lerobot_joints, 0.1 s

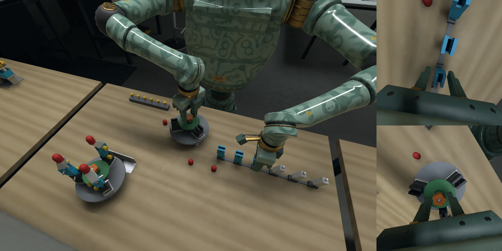R joints 98 20 -106 105 -119 89 -2, 414 -50 110, 1 -1 -100, -88 48 -1, 40. L joints 90 43 -107 96 106 -82 -11, 481 231 47, 1 0 -100, -100 -1 -1, 41. Torso joints 365. Base. Camera 825 109 615, -58 -23 -79, -35 94 -2
{"right_j1.pos": 97.8, "right_j2.pos": 19.9, "right_j3.pos": -106.4, "right_j4.pos": 105.0, "right_j5.pos": -119.0, "right_j6.pos": 88.9, "right_j7.pos": -2.1, "right_grip.pos": 36, "left_j1.pos": 89.5, "left_j2.pos": 42.8, "left_j3.pos": -107.0, "left_j4.pos": 95.7, "left_j5.pos": 106.1, "left_j6.pos": -82.1, "left_j7.pos": -10.7, "left_grip.pos": 38, "t1.pos": 364.8, "forward.pos": 0.0, "left.pos": 0.0, "turn_left.pos": 0.0}

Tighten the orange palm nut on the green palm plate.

{"right_j1.pos": 100.2, "right_j2.pos": 19.2, "right_j3.pos": -109.3, "right_j4.pos": 104.8, "right_j5.pos": -115.4, "right_j6.pos": 85.4, "right_j7.pos": -28.0, "right_grip.pos": 36, "left_j1.pos": 89.5, "left_j2.pos": 42.8, "left_j3.pos": -107.0, "left_j4.pos": 95.7, "left_j5.pos": 106.1, "left_j6.pos": -82.1, "left_j7.pos": -10.7, "left_grip.pos": 38, "t1.pos": 364.8, "forward.pos": 0.1, "left.pos": 0.0, "turn_left.pos": 0.0}
